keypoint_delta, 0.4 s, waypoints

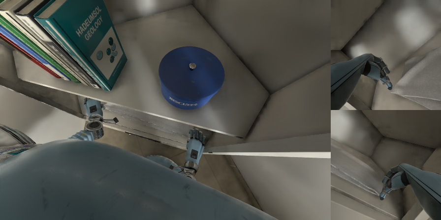R 149 683 84, 3 93 35, 33 -34 88, 39, tips 16 61 127, 24 117 127, 7 117 127, -11 117 122, -27 120 106. L -406 643 293, -18 95 25, 38 30 -87, 37, tips 16 -62 127, 25 -116 128, 6 -116 127, -11 -117 123, -28 -119 106. Camera 955, 0 93 36, 100 0 0

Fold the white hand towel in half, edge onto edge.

R509515508497502493500500502t500500500i500500500m500500500r500499501l500500499 L504509492486496521494491512t500499500i500500500m500500500r500500500l500499500
